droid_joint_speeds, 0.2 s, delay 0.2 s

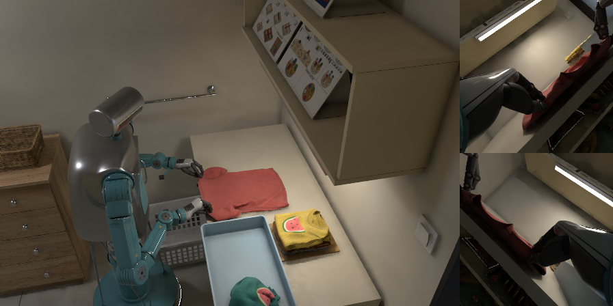R joints 7 35 -55 126 -58 -44 77, 417 -64 35, 68 25 -69, 65 23 72, 0, tips 15 38 125, 20 50 125, 4 47 125. L joints -23 22 -6 130 24 -11 -9, 415 184 40, 67 -24 -70, -65 24 -72, 0, tips 16 -35 126, 24 -48 125, 4 -49 126. Torso joints 265. Base. Camera 289 -1435 1378, 14 79 -60, 98 -19 -3

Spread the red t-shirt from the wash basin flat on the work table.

[-0.04, 0.06, -0.08, 0.03, -0.14, -0.06, 0.11, 1.00, 0.000, 0.000, 0.000, 0.000, 0.000, 0.000, 0.000, 0.000, 0.000, -0.11, 0.01, -0.02, -0.02, -0.02, 0.13, -0.02, 1.00, 0.000, 0.000, 0.000, 0.000, 0.000, 0.000, 0.000, 0.000, 0.000, -0.002, 0.000, 0.000, 0.00]
